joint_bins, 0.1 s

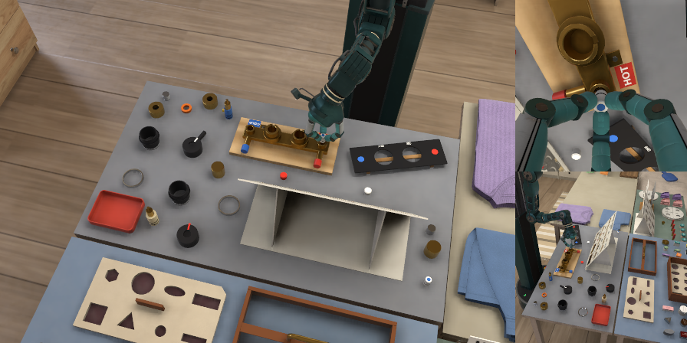R joints -5 -14 128 -26 -83 -142, 341 -26 80, 0 0 -100, -79 61 0, 10, tips 0 -14 152, 12 7 152, -12 7 152. Torso joints 763. Base. Camera 1197 226 1321, -46 -25 -85, -43 90 -3

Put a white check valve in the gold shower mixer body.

128 128 127 128 128 128 0 128 128 128 128 128 128 128 128 128 128 128 128 128
